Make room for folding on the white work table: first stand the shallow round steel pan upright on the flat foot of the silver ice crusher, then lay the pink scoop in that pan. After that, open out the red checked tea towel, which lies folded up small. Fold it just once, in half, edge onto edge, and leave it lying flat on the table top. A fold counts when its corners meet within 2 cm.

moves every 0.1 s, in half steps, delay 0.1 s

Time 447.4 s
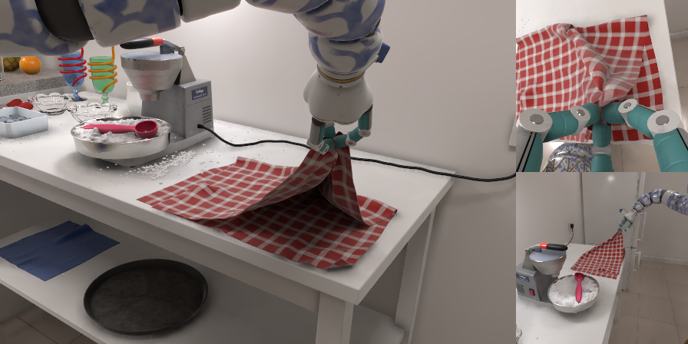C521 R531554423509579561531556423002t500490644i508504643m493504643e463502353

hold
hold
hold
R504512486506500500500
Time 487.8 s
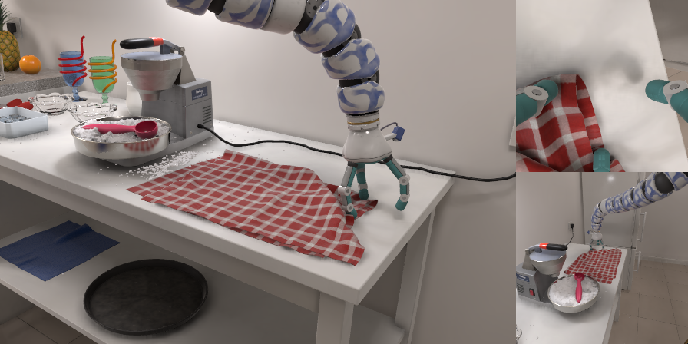C521 R559596461519598492507491401089t500447647i546526647m455526646e486501449

Rm498500501
hold
Rt500503500i497499500m502498501
R497490499t500512500i490494500m510494501
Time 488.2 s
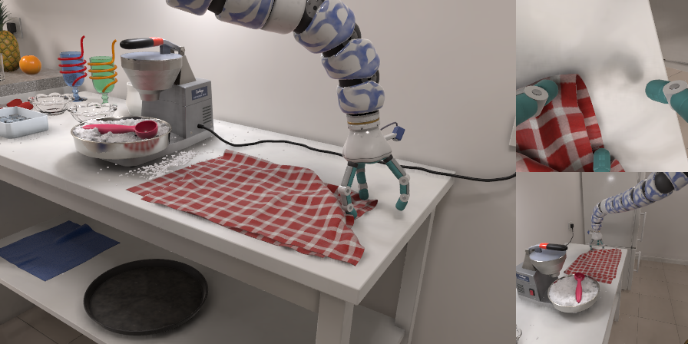C521 R559596461519598492507491401086t500449647i544526647m456525647e486501449

R497472499m510494500
R496456501504502499500t500512500i490494500m510494500
R493446505504502501500t500511498i487492497m513493497
R487454506508506506500t500503500i497499500m502499500
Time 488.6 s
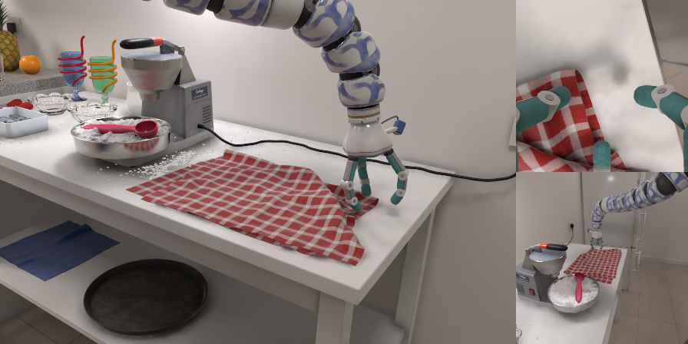C521 R559591461520598493506492400058t500463647i532518647m468518646e485499446

R483464512511510509500t500508498i490494497m510494497
R481474517514514510500t500499501i502501501m498501501
R479482518515516512500
R481486517514514510500
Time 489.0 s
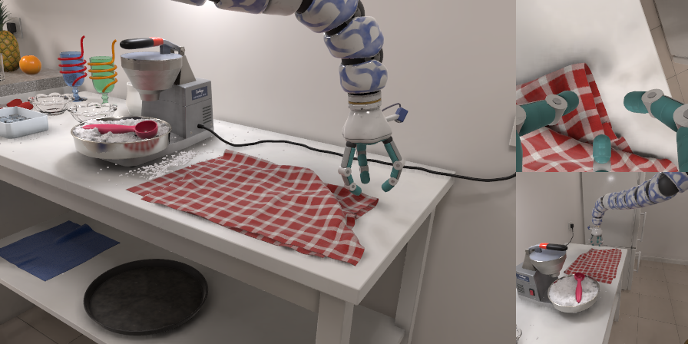C521 R556586464514599500499500400054t500465647i530517646m470517646e485495445

R483488512512512511500t500499500
R487490506
hold
hold
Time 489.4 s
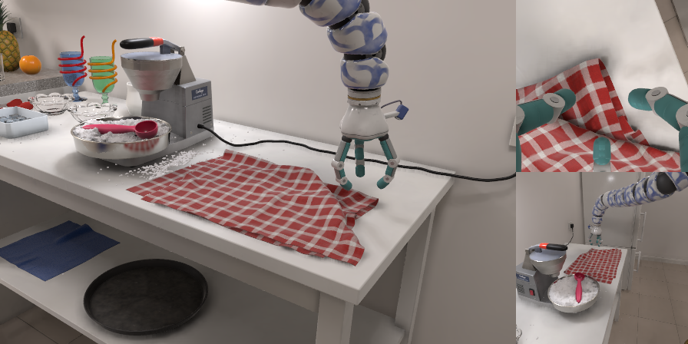C521 R554585465510599504494504400056t500464647i531518647m469518647e486493446

hold
hold
hold
hold
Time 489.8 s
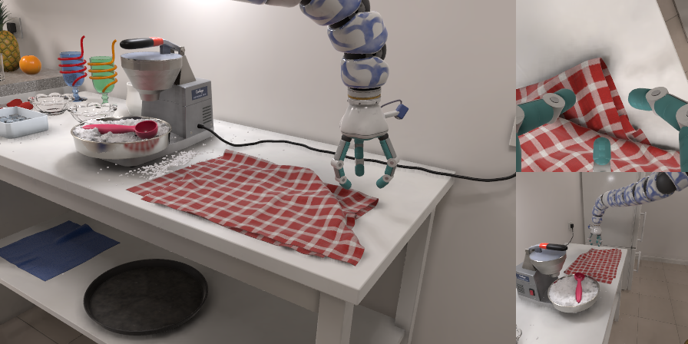C521 R554585465510599504494504400056t500464647i531518647m469518647e486493446

hold
hold
hold
hold
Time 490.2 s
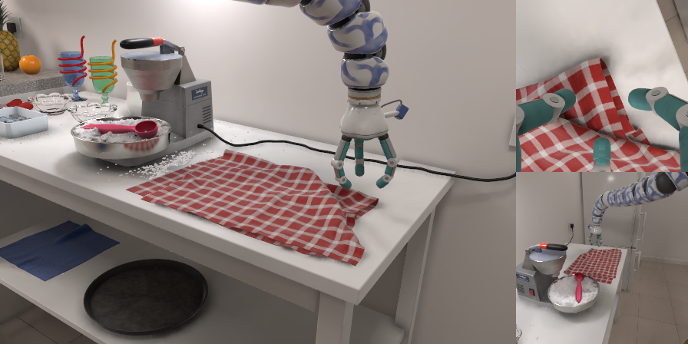C521 R554585465510599504494504400056t500464647i531518647m469518647e486493446

hold
hold
hold
hold
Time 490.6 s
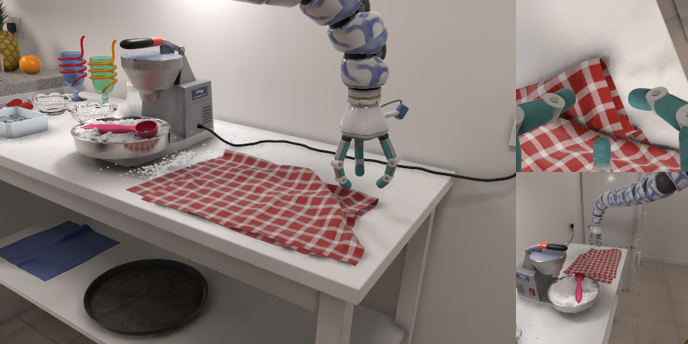C521 R554585465510599504494504400056t500464647i531518647m469518647e486493446

hold
hold
hold
hold
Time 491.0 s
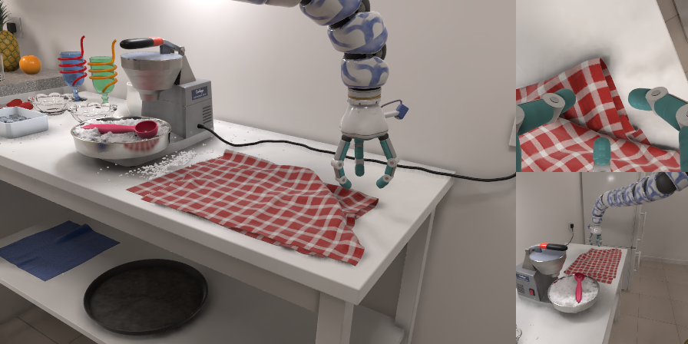C521 R554585465510599504494504400056t500464647i531518647m469518647e486493446

hold
hold
hold
hold
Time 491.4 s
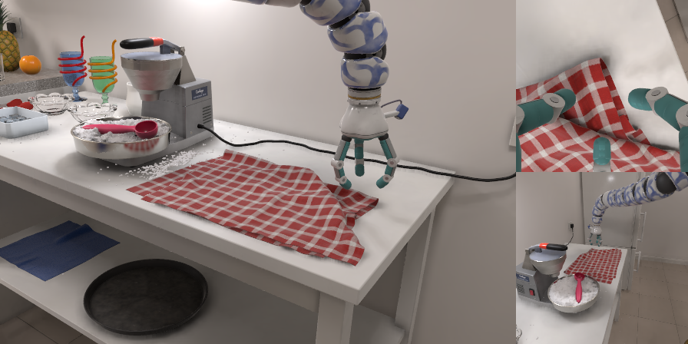C521 R554585465510599504494504400056t500464647i531518647m469518647e486493446

hold
hold
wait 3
Re501506496
R496496499e500510494
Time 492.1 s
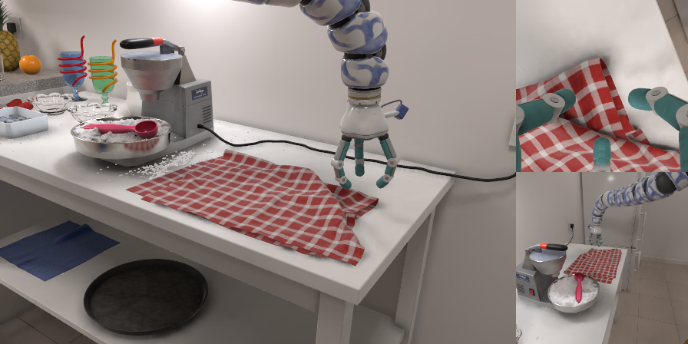C521 R554585465510599504494504400056t500464647i531518647m469518647e486493446

Re498516494
R496496499e498518494
Re499520496
R497496499500502500500e499518496
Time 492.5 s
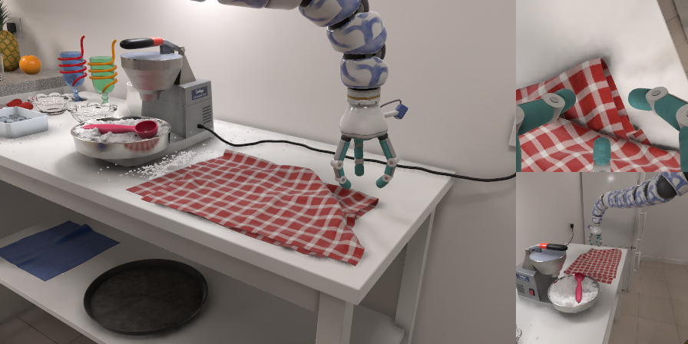C521 R554585465510599504495504400056t500464647i531518647m469518647e485495445

R496498499e499518498
Re500518500
Re502518495
R497498499e504520488
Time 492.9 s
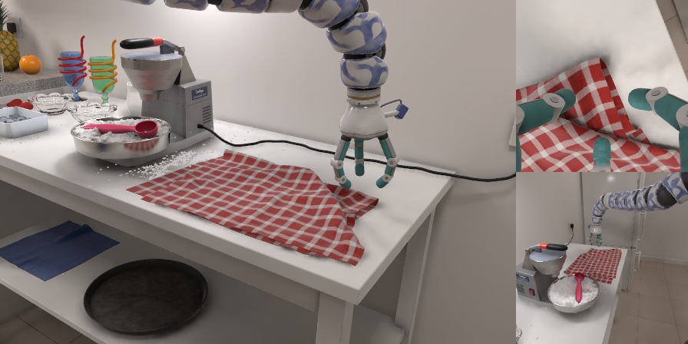C521 R554585465510599504494504400056t500464647i531518647m469518647e485498444

Re506518485
hold
hold
hold
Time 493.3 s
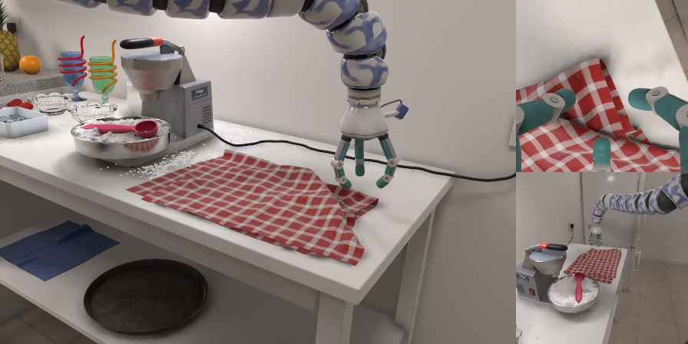C521 R554585465510599504494504400056t500464647i531518647m469518647e485500443

hold
R499508498499506504500t500505500i495497500m504498500
R503516497498510507500
R507524495497516510500t500505500m504497500
R508528497498518511500t500503499i496498499m504498499
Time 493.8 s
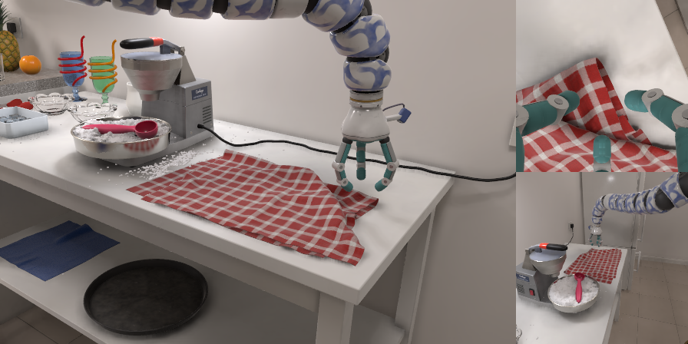C521 R555588465507600503489503401047t500469647i527515647m472516647e488500445

R506530494498520511500t500510496i487493495m513493495
R507528495498520511500t500503499i496498499m504498499
R505528496t500507498i491495497m509495497
R504524501499508504500t500495503i506503503m495503503
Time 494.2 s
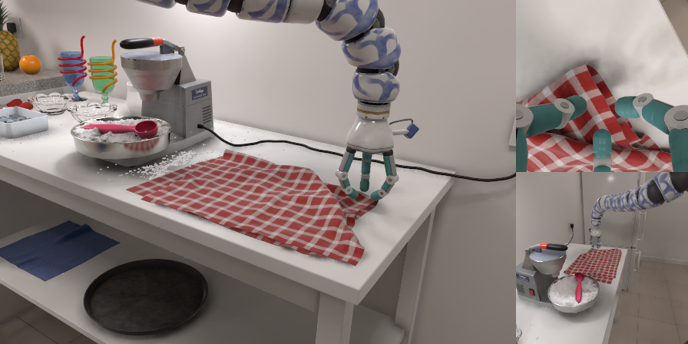C521 R556593464501600501478501402030t500476644i519511644m481512644e494500450

R500526500t500495502
R499524498500502500500t500495502
R498518501
Ri501501500
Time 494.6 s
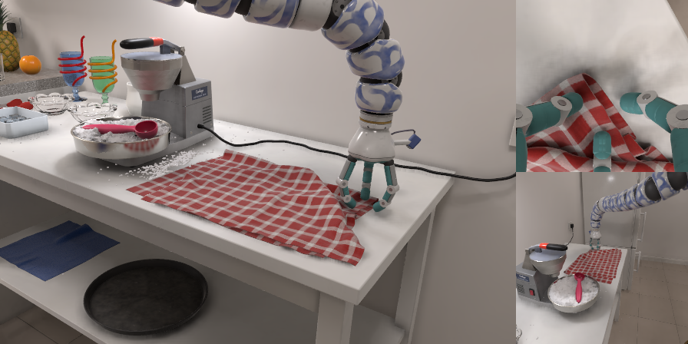C521 R557597464500600500477500403041t500471647i525514647m476514647e496501451

Rm499500500
hold
hold
Rt500505500i495497500m504498500
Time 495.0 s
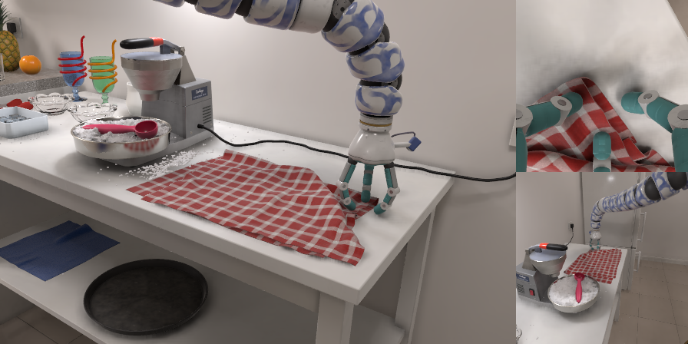C521 R557598464500600500477500403042t500471647i525515647m475514647e496502451

hold
Rt500505500i495497500m504498500
Rt500505500i495497500m504497500
Rt500505500i495497500m504497500
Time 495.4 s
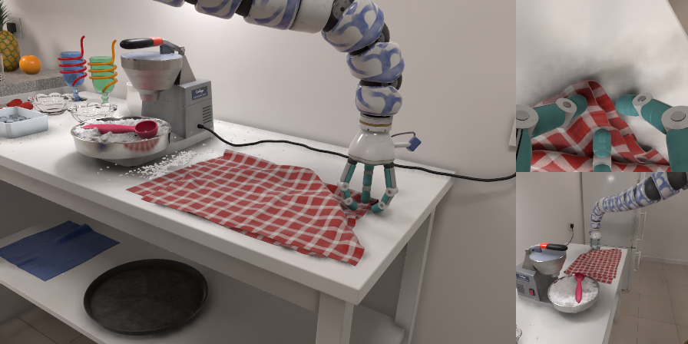C521 R557598464500600500477500403030t500477647i519511647m479512647e496502451

Rt500505500i495497500m504497500
Rt500505500i495497500m505497500
Rt500505500i495497500
Rt500506500i495497500m505497500
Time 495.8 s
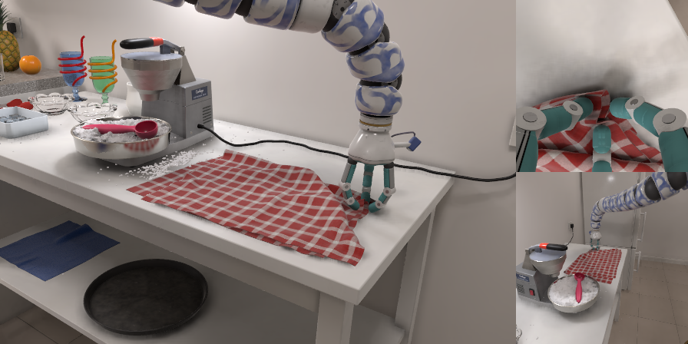C521 R557598464500600500477500403018t500483647i513508647m484509647e496502451

Rt500506500i495497500m505497500
Rt500506500i494497500m505497500
R496500499t500506500i494496499m505497500
Rt500506499i493495498m506497499
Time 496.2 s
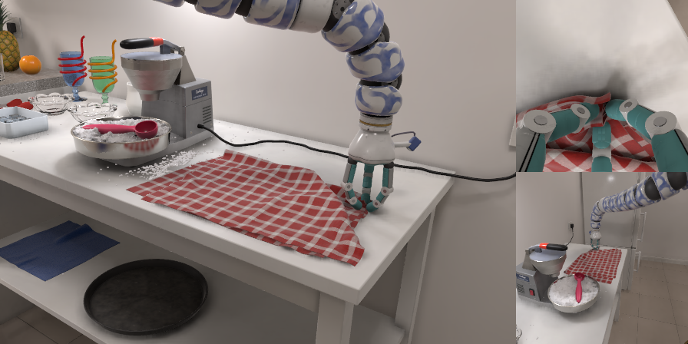C521 R557597464500600501477500403008t500489648i510506649m488506648e496501451

Rt500505499i492495498m506497499
Rt500502499i496497498m504498499
Rt500513493i483489489m515491491
Rt500526484i468481474m529483477
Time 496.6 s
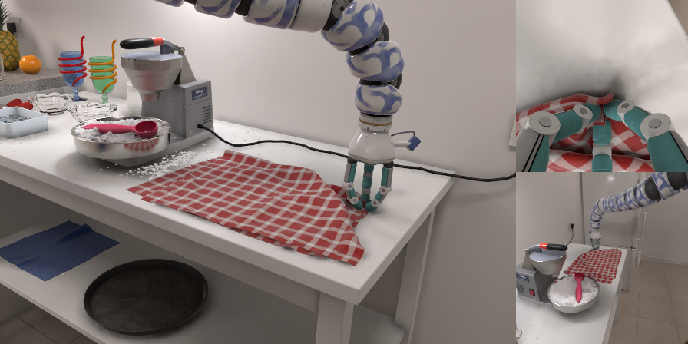C521 R557597464500600500477500403005t500490648i509506649m490506648e496501451

Rt500535474i459476457m539478461
hold
Rt500533475
Rm537478463
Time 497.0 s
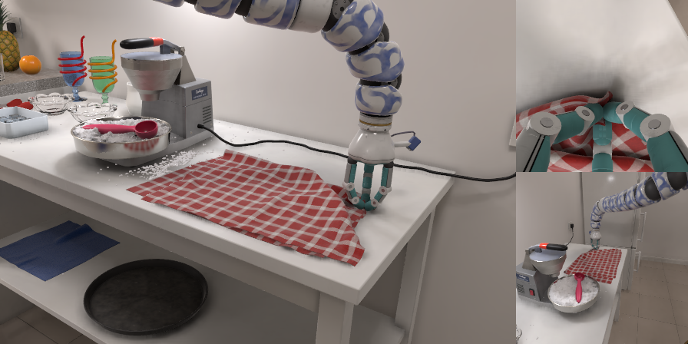C521 R557598464500600501477501403001t500492647i507505648m492505646e496501451

hold
hold
hold
hold
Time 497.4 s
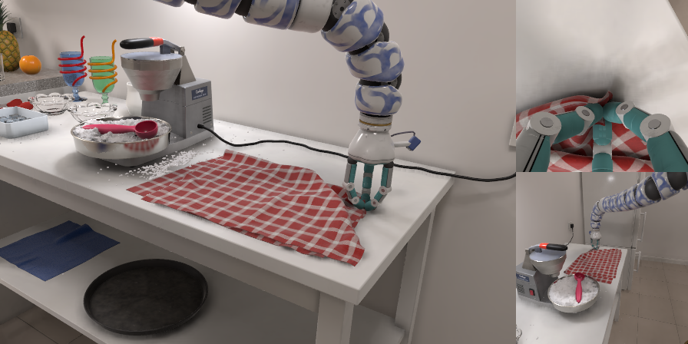C521 R557598464500600501477501403001t500492647i507505648m492505646e496501451

hold
hold
hold
R501488502501500497500
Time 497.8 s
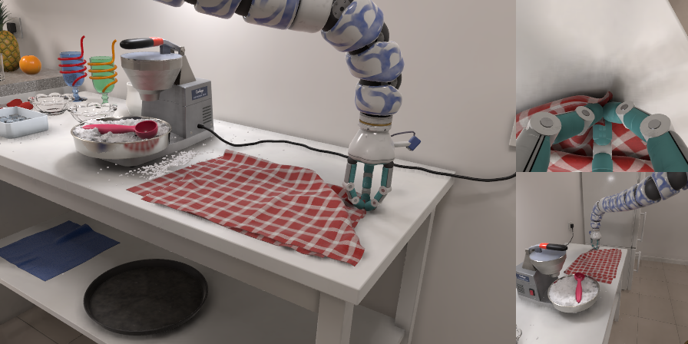C521 R557598464500600501477501403001t500492647i507505648m492505646e496501451

R506476504501500496500
R510464509502500493500e491488499
R512456511503500490500e491486499
R513456513e492486496
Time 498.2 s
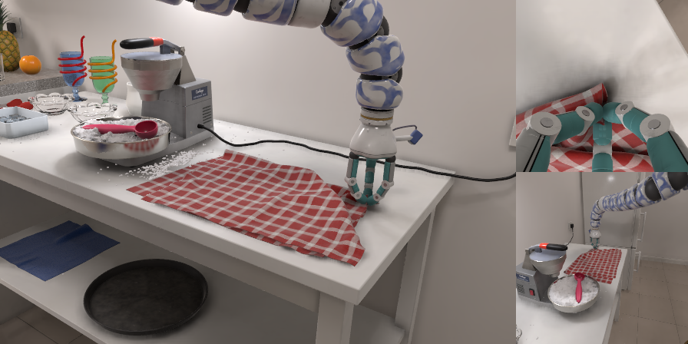C521 R558593466503600502477502403001t500493647i507505648m492505646e495500451

R512460511504500492500
R506472506
hold
R498492501499500498500
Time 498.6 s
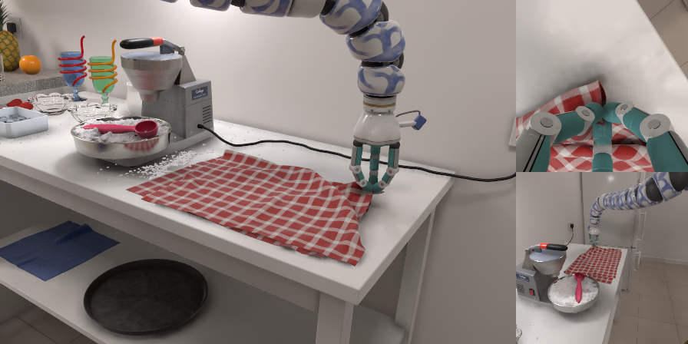C521 R560588467506600503477504403001t500493647i507505648m492505646e494498451

hold
hold
hold
R497498499
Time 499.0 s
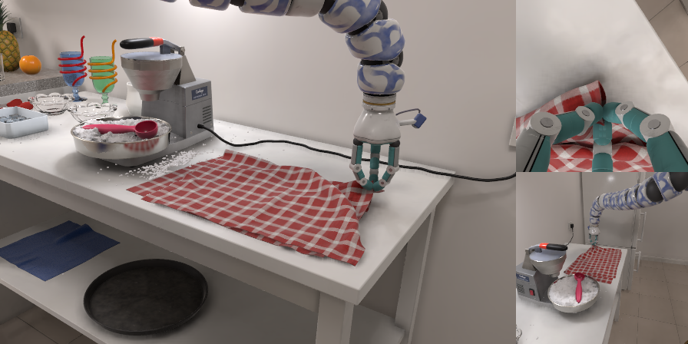C521 R560588467506600503477504403001t500493647i507505648m492505646e493498451

hold
hold
hold
hold
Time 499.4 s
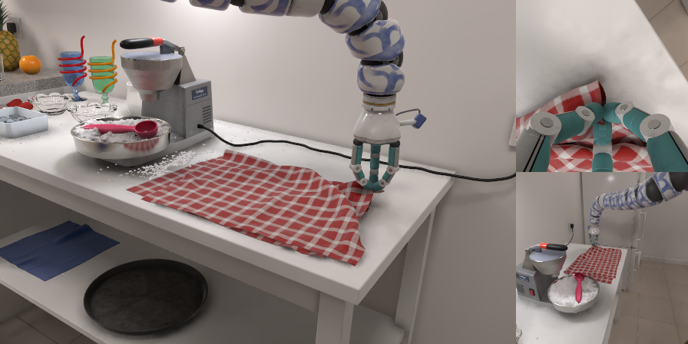C521 R560588467506600503477504403001t500493647i507505648m492505646e493498451

hold
hold
hold
hold
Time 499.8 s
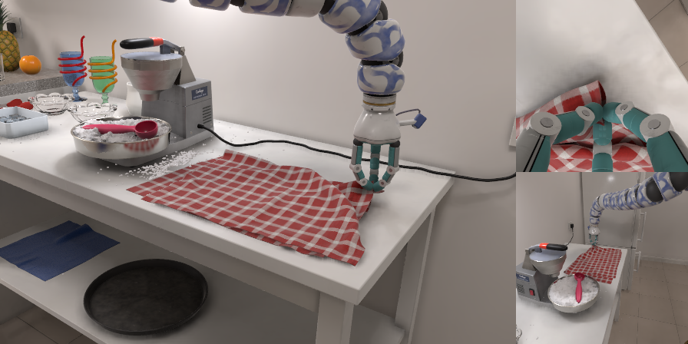C521 R560588467506600503477504403001t500493647i507505648m492505646e493498451

hold
hold
hold
hold
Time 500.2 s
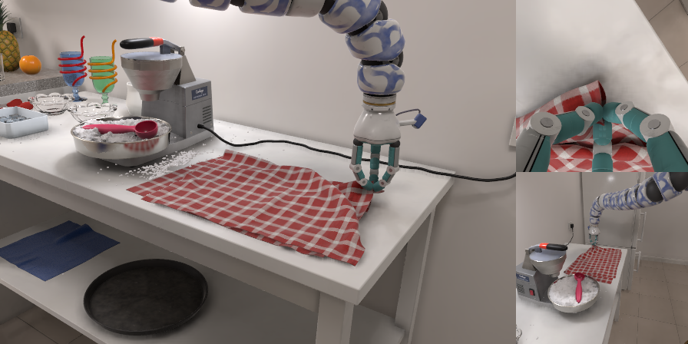C521 R560588467506600503477504403001t500493647i507505648m492505646e493498451

hold
hold
hold
hold
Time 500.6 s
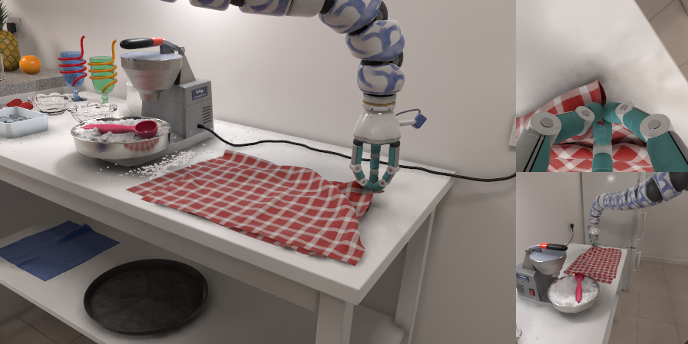C521 R560588467506600503477504403001t500493647i507505648m492505646e493498451

hold
hold
hold
hold
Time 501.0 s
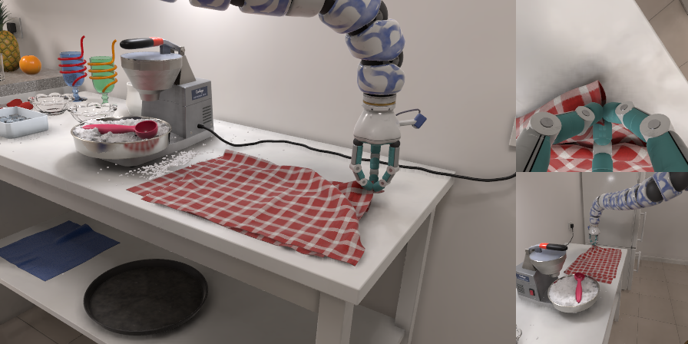C521 R560588467506600503477504403001t500493647i507505648m492505646e493498451

hold
hold
hold
hold
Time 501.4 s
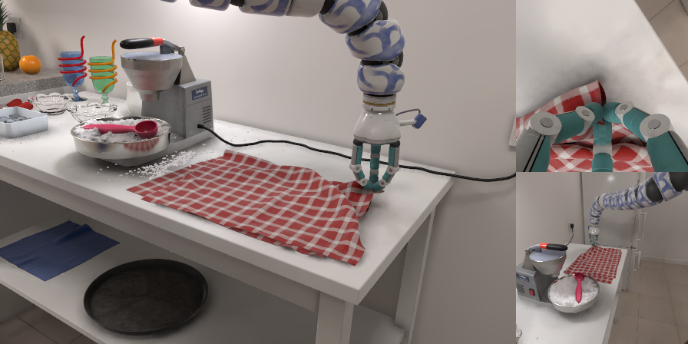C521 R560588467506600503477504403001t500493647i507505648m492505646e493498451

hold
hold
hold
hold
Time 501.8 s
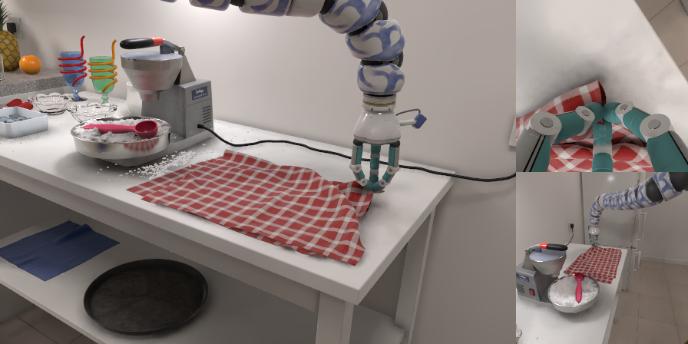C521 R560588467506600503477504403001t500493647i507505648m492505646e493498451

hold
hold
hold
hold
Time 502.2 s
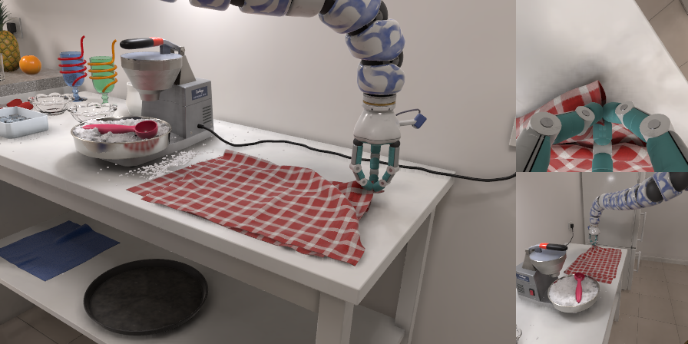C521 R560588467506600503477504403001t500493647i507505648m492505646e493498451

hold
hold
hold
hold
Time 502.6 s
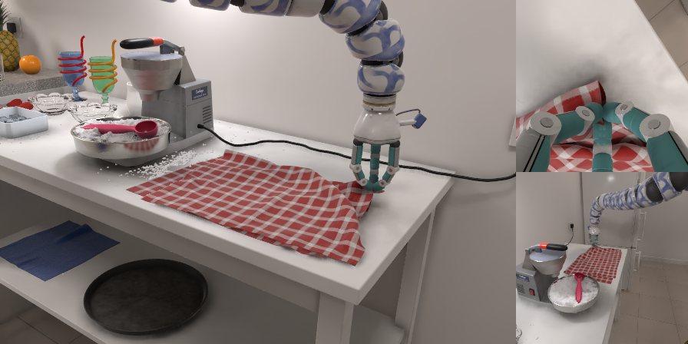C521 R560588467506600503477504403001t500493647i507505648m492505646e493498451

hold
R511492509502500495500
R526488519505500490500
R538488529507500485500
